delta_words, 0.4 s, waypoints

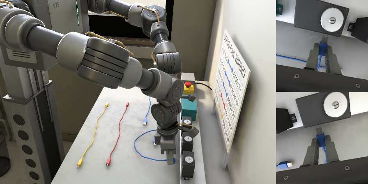R 122 636 644, 14 99 -1, -14 0 -99, 15. L 148 636 818, 13 99 -2, -14 0 -99, 15. Base. Camera 681, 1 50 87, 100 -1 0

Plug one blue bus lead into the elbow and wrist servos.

R right 11 near 2 tipaway 0 close 15 L right 12 down 1 near 2 tipaway 0 close 15 B500500500
